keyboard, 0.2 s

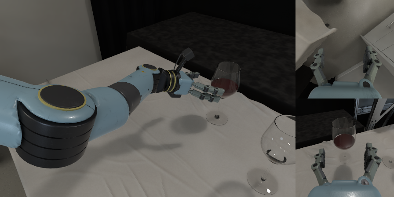R 184 389 555, 87 35 34, 36 0 -93, 104. L -892 497 734, 0 100 -2, -100 0 9, 104. Camera 569, -3 62 79, 100 4 0

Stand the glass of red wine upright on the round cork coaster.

R> f1 L> a1 f1 w1
